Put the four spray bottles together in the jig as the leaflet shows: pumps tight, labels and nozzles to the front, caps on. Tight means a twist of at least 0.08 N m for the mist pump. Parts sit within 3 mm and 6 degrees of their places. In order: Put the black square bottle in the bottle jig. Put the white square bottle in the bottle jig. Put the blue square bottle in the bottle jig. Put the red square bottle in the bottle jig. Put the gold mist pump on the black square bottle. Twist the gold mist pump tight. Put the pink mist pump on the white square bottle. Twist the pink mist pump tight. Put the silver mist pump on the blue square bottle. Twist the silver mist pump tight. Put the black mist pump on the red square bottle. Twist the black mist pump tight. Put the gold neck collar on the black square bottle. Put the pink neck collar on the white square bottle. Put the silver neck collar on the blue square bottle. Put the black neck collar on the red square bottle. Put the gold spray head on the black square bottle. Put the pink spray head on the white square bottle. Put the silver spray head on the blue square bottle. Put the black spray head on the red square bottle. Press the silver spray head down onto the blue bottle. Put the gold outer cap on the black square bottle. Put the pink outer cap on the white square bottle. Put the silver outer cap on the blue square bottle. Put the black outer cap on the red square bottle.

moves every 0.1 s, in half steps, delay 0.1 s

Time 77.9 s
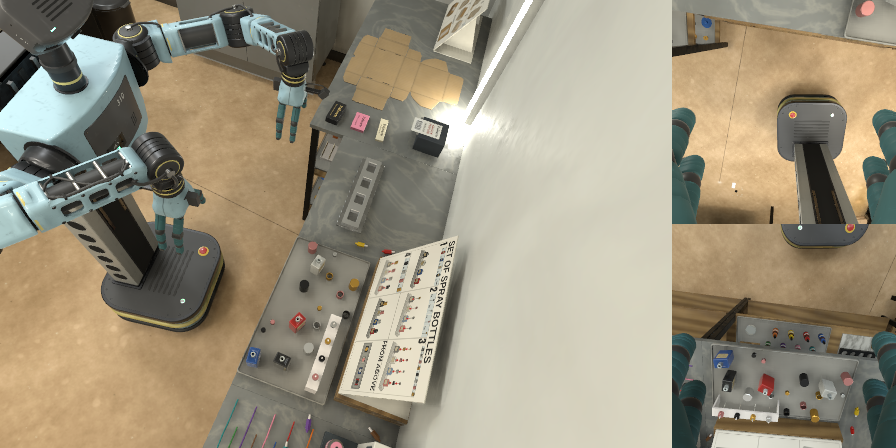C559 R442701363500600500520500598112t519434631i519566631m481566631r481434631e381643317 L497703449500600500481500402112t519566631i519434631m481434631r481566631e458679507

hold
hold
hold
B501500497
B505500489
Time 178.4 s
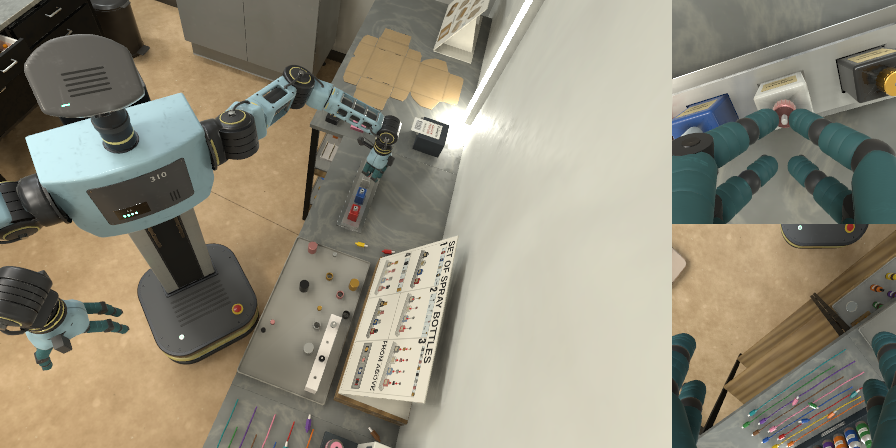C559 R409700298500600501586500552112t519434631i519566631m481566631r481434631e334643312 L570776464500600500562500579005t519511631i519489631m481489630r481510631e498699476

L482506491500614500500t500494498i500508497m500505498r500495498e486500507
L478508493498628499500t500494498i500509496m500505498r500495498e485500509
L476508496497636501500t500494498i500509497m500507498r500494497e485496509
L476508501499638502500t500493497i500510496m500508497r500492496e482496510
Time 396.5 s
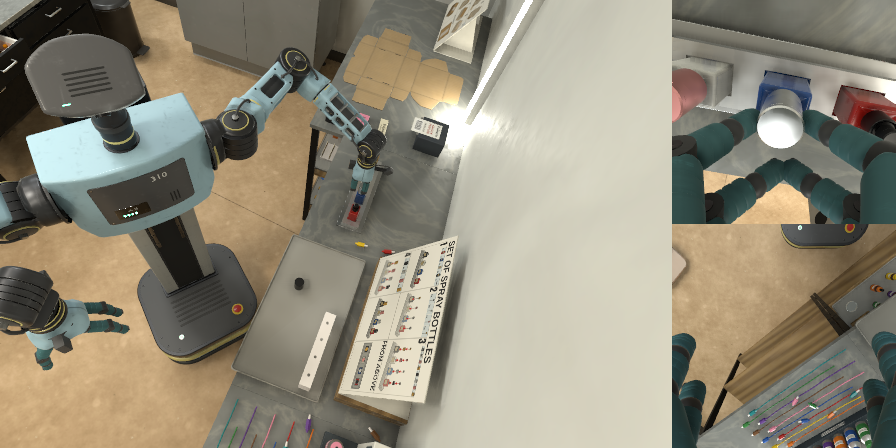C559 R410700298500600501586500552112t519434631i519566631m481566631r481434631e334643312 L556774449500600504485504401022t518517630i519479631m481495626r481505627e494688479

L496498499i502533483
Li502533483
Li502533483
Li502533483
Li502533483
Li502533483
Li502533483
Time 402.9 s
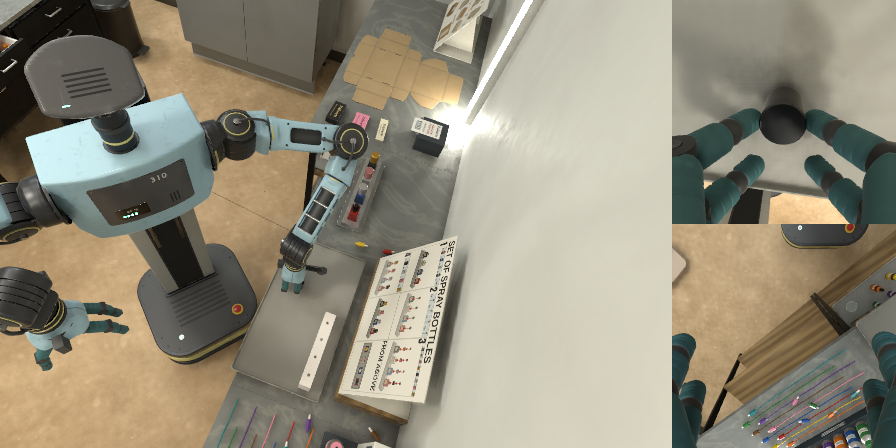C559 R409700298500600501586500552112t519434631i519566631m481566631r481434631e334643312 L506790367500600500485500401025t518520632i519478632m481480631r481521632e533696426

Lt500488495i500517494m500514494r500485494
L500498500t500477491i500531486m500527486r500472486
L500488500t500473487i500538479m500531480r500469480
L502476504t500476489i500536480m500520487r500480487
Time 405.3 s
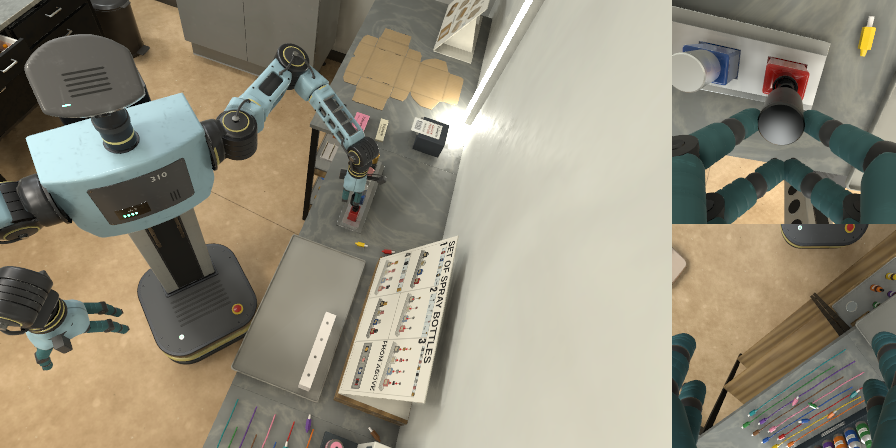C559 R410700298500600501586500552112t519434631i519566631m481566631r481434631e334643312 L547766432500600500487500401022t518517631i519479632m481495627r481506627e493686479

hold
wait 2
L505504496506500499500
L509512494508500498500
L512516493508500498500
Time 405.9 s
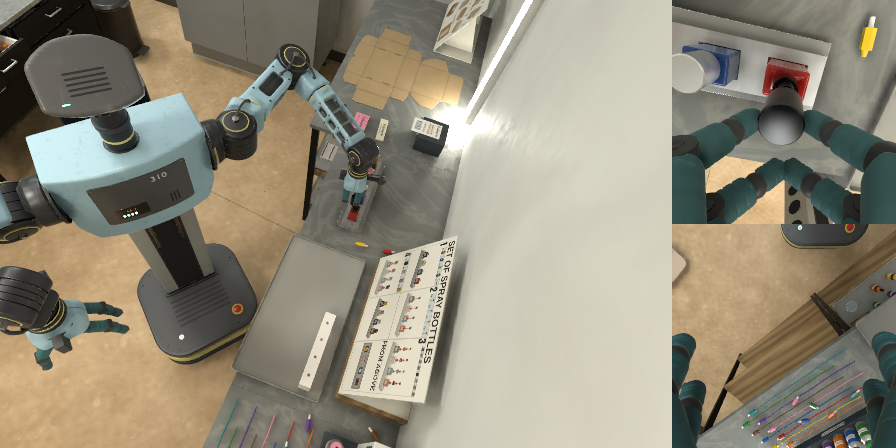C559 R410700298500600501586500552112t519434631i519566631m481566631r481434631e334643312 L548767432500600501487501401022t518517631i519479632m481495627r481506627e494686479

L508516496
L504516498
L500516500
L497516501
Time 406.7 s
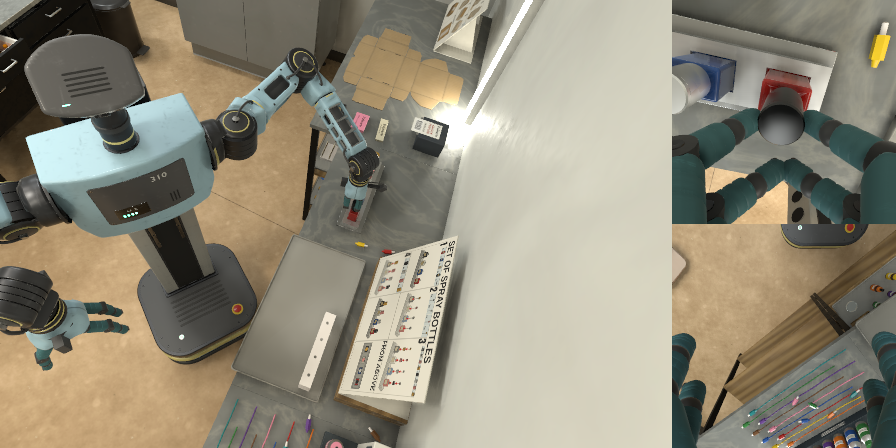C559 R410700298500600501586500552112t519434631i519566631m481566631r481434631e334643312 L549773431500600504487504401022t518517631i519479632m481495627r481506627e499686477

L499518502
L499514502t501482493
L499514502
Lt500481493i500533484m500515492r500485491
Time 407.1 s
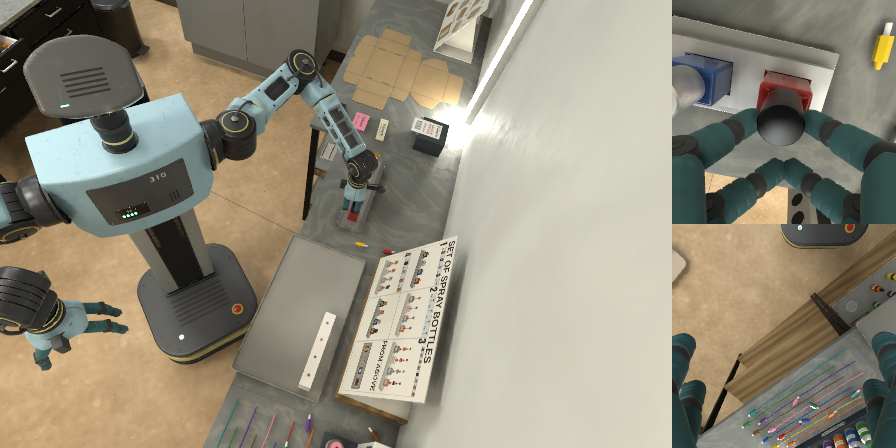C559 R409700298500600501586500552112t519434631i519566631m481566631r481434631e334643312 L549775431501600504487504401022t519517630i519479631m481495627r481506627e500687476

L499512502
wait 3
L499504502
L499496502
L499492502
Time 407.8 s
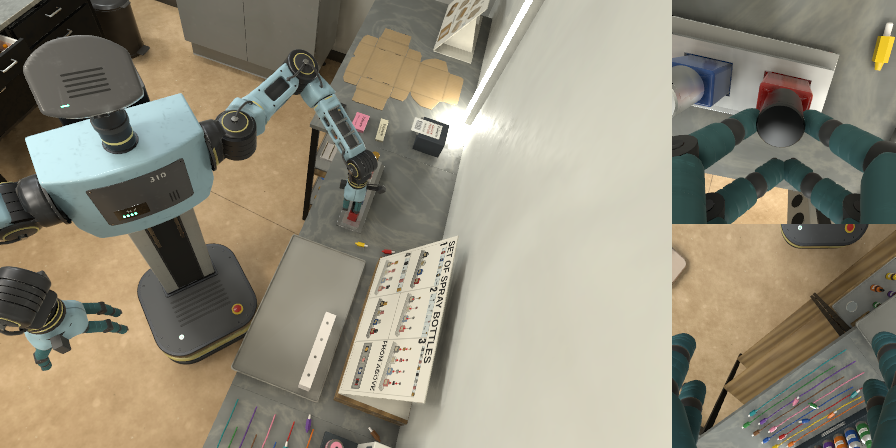C559 R409700298500600501586500552112t519434631i519566631m481566631r481434631e334643312 L549775431502600504487504401022t518517631i519479631m481495627r481505627e499687476

L499488502
hold
Lt500481493i500531485m500514492r500486492
Lt500482493
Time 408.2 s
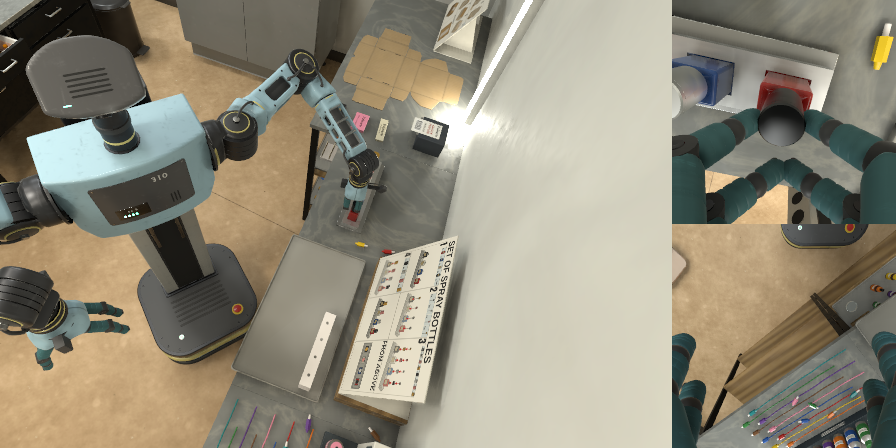C559 R410700298500600501586500552112t519434631i519566631m481566631r481434631e334643312 L550774431501600504487504401022t518518631i519479631m481495627r481505627e499687477

hold
Li500530486m500513493r500487493
hold
L497500501
L497506501
L497508501
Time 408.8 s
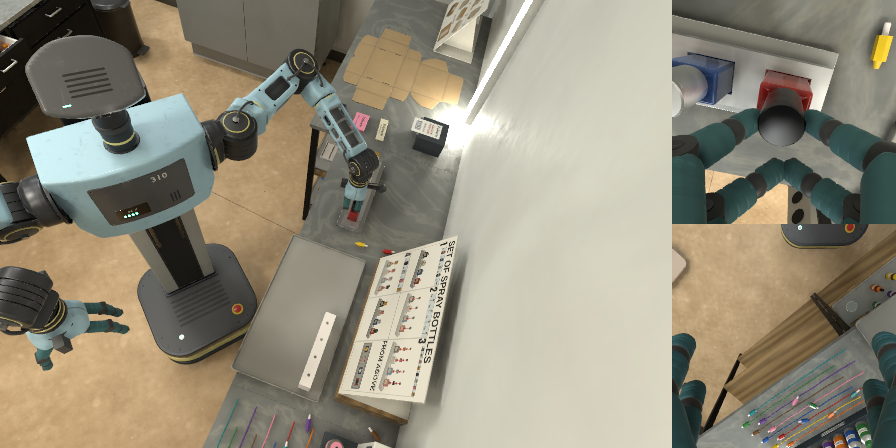C559 R410700298500600501586500552112t519434631i519566631m481566631r481434631e334643312 L550774431501600504487504401022t518518631i519479631m481495627r481506627e499686477

hold
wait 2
Lt500491498i500516495m500506497r500494497
L497498501t499500500i500499500m500501500r500501500
Lt500502500i500498500m500498500r500502500
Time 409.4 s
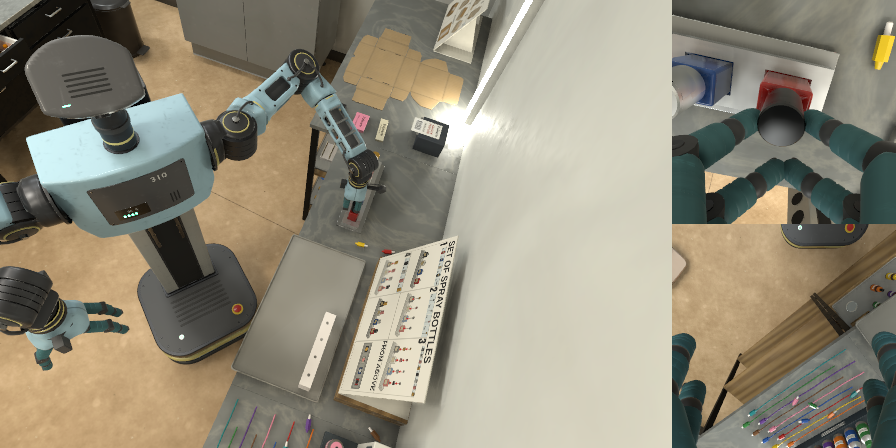C559 R410700298500600501586500552112t519434631i519566631m481566631r481434631e334643312 L549775431501600504487504401023t518518631i519479632m481494627r481506627e500687476

L497498501t500504500i500496500m500496500r500504500
L499490502496500499500t501510500i500491500m500485502r500514502
L499478502492500502500t501522499i500479499m500471503r500528503
L499456502t500520499m500470503r500529503e478502512
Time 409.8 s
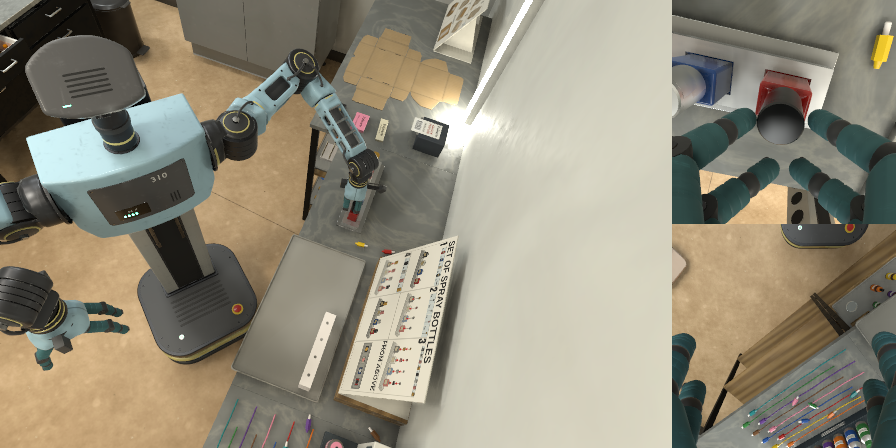C559 R410700298500600501586500552112t519434631i519566631m481566631r481434631e334643312 L549774431501600503487503401038t518526631i519472632m481486628r481515629e499686477

L497434501494500501500t500513500i500489500m500477502r500522502e474500514
Re499496497 L497412501t500505500r500512500e471494515
Re499500497 L497396501i500499500m500494500r500506500e473490511
L497396501e477490509
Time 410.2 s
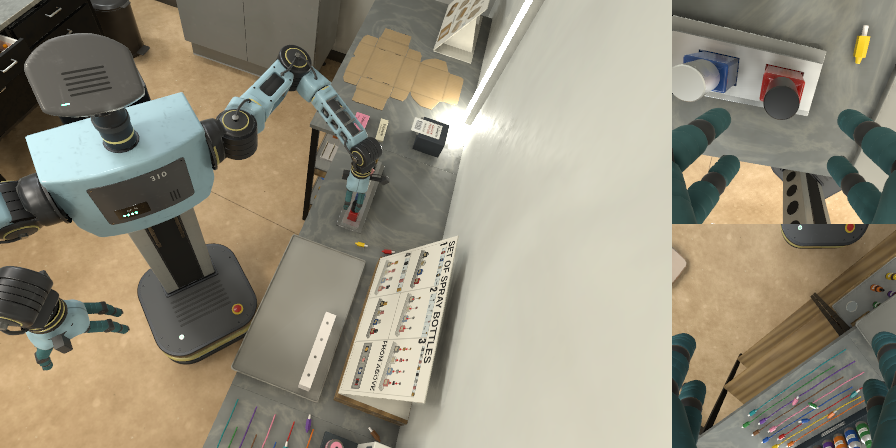C559 R410700298500600501586500552112t519434631i519566631m481566631r481434631e334642312 L549763431500600500487500401070t519543631i519457632m481459631r481540631e495686479

L497406501r500502500e488494504
L497430501m500499500
L500452500
L499474502
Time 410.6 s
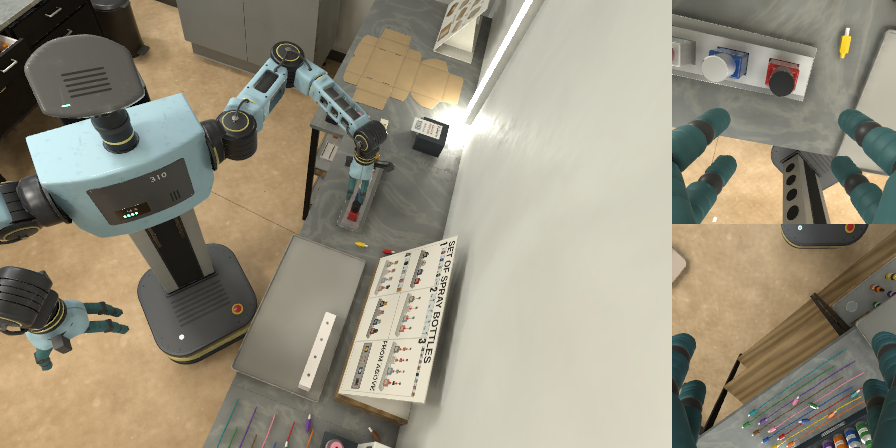C559 R410700298500600501586500552112t519434631i519566631m481566631r481434631e334643312 L549748431500600500487500401070t519543631i519457631m481458631r481542631e491685480

hold
L497496501
hold
hold
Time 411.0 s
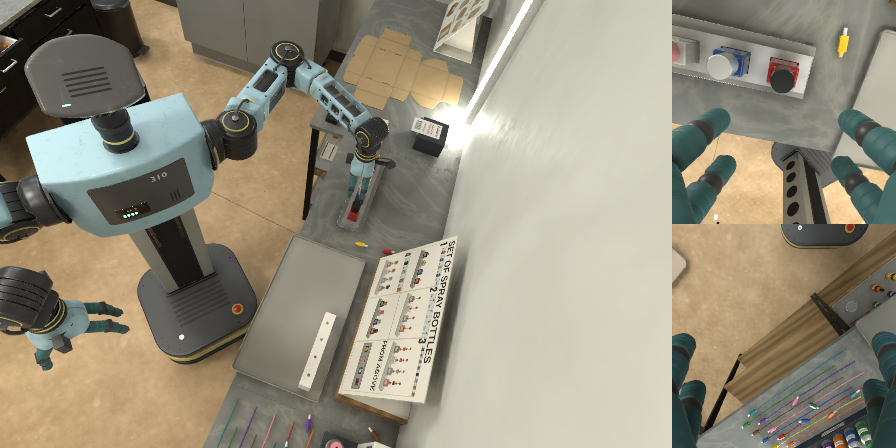C559 R410700298500600501586500552112t519434631i519566631m481566631r481434631e334643312 L549746431500600500487500401070t519543631i519457631m481457631r481543631e491684480

hold
hold
hold
hold
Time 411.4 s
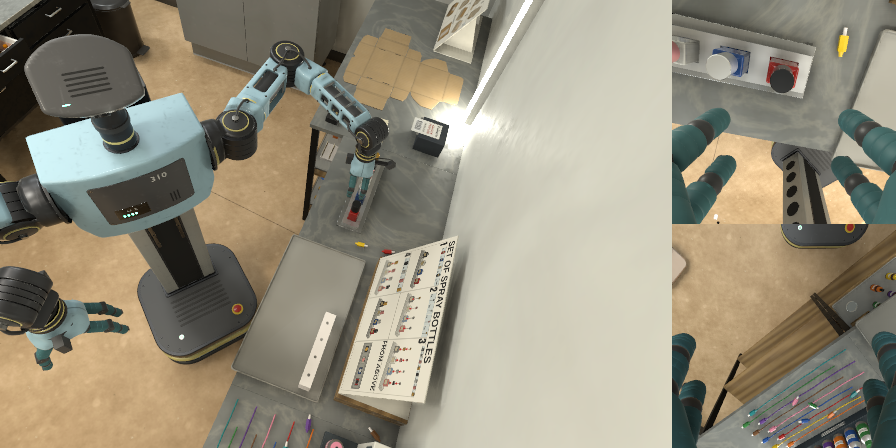C559 R410700298500600501586500552112t519434631i519566631m481566631r481434631e334643312 L549746431500600500487500401070t519543631i519457631m481457631r481543631e491684480

hold
hold
hold
hold
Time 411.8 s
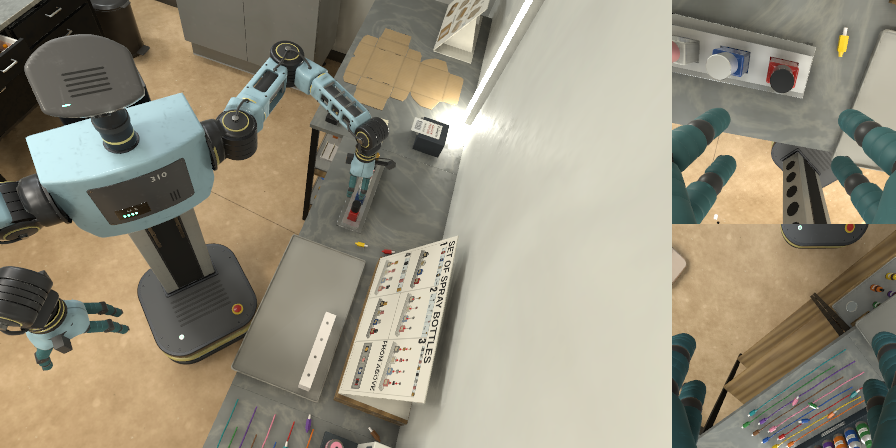C559 R410700298500600501586500552112t519434631i519566631m481566631r481434631e334643312 L549746431500600500487500401070t519543631i519457631m481457631r481543631e491684480

done
